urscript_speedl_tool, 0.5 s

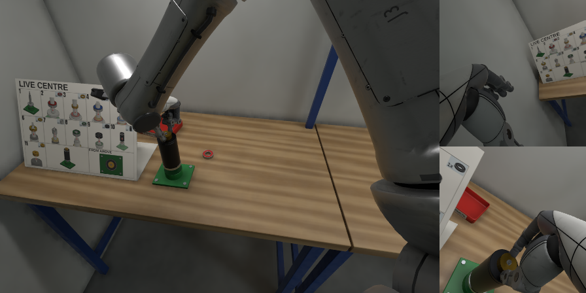R -151 373 479, 2 100 0, 33 0 94, 12, tips 15 31 134, 16 71 135, 7 48 68, -11 47 60. L -628 59 119, 0 100 0, 34 0 -94, 104, tips 9 10 133, 25 -112 135, 7 -113 135, -11 -113 131. Base. Head -20 41. Camera 559, 0 66 75, 100 0 0

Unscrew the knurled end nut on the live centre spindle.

speedl(in_tool([0.000, 0.001, 0.000, 0.00, -0.01, -2.02]), a=5) # right
rq_move(255) # right
set_thumb([0.000, 0.000, 0.000]) # right
set_index([0.000, 0.000, 0.000]) # right
set_middle([0.000, 0.000, 0.000]) # right
set_ring([0.000, 0.000, 0.000]) # right
speedl(in_tool([0.001, -0.001, 0.000, 0.00, 0.00, 0.00]), a=5) # left
rq_move(0) # left
set_thumb([0.000, 0.000, 0.000]) # left
set_index([0.000, 0.000, 0.000]) # left
set_middle([0.000, 0.000, 0.000]) # left
set_ring([0.000, 0.000, 0.000]) # left
set_base([0.000, 0.000, 0.000])
set_head([0.00, 0.00])
